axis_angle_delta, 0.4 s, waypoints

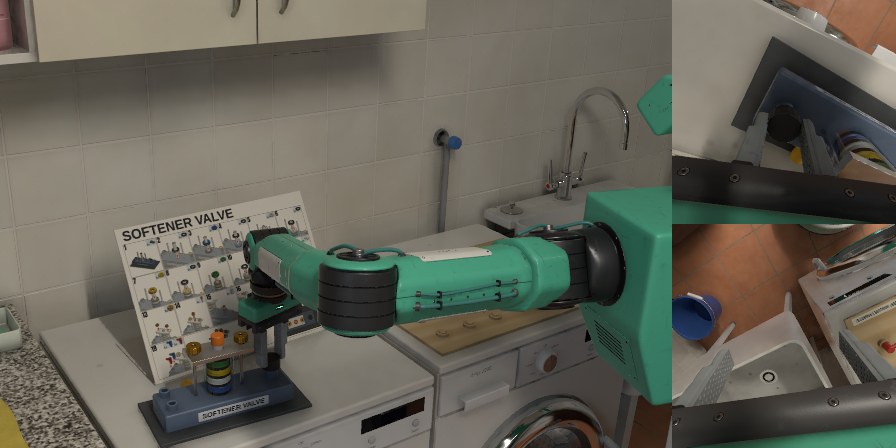R 460 -332 216, 0 0 -100, 0 100 0, 110. L 287 667 89, 1 0 -100, -52 85 -1, 33. Base. Camera -1030 911 869, 90 -25 -37, -26 -97 2

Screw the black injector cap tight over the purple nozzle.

right position: 0.0 0.0 0.0; rotation: 0.75 -0.67 -0.02 0.1
left position: 0.0 -0.1 0.0; rotation: -0.01 0.00 -1.00 10.8; gripper: 2.1
base: 0.0 0.0 0.0
